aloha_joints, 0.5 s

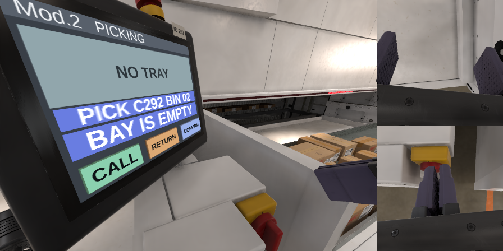R joints 106 44 -48 116 -83 91 40, 422 -147 919, 56 51 -65, 65 -76 -5, 4. L joints 59 82 -51 125 -118 82 59, 471 442 598, 53 18 -83, 31 -95 0, 94. Torso joints 432. Base. Head 10 20. Camera 252 16 1046, 93 16 -33, 17 -98 0
[1.031, 1.424, -0.893, 2.174, -2.064, 1.428, 1.038, 1.00, 1.858, 0.770, -0.842, 2.019, -1.448, 1.582, 0.692, 0.04, 0.432, 0.000, 0.000, 0.000, 0.175, 0.341]

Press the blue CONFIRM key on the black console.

[1.031, 1.424, -0.893, 2.174, -2.063, 1.428, 1.038, 1.00, 1.840, 0.540, -0.818, 1.814, -1.432, 1.459, 0.408, 0.00, 0.432, 0.000, 0.000, 0.000, 0.174, 0.341]
